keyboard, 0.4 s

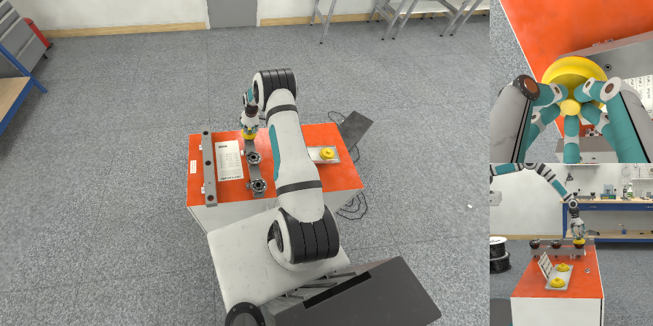R 26 893 772, -3 99 17, -89 5 -45, 24, tips 0 -20 145, 18 -6 145, 11 16 145, -12 17 146, -20 -7 145. Base. Camera 1061, 0 85 52, 100 0 0

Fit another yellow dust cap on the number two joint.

> d42 r35 s19 e3 z39 thumb 0 -17 1 index 17 -5 1 middle 10 13 1 ring -10 13 1 little -15 -5 1
